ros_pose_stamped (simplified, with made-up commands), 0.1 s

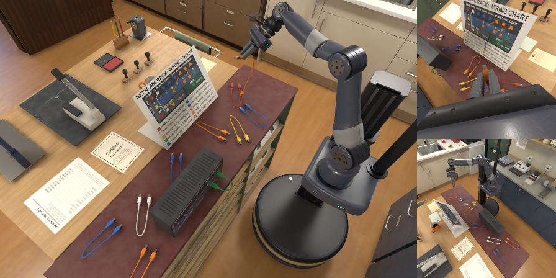R -40 -567 1203, 52 -42 -74, -62 -78 0, 13. Base. Camera 884 -123 2005, -48 -32 -82, -56 83 0
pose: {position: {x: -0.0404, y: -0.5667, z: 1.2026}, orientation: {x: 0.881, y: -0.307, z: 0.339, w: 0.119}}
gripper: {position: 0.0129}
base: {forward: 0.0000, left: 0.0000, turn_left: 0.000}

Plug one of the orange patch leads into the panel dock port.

pose: {position: {x: -0.0380, y: -0.5609, z: 1.2188}, orientation: {x: 0.871, y: -0.335, z: 0.336, w: 0.128}}
gripper: {position: 0.0003}
base: {forward: 0.0002, left: 0.0000, turn_left: 0.000}
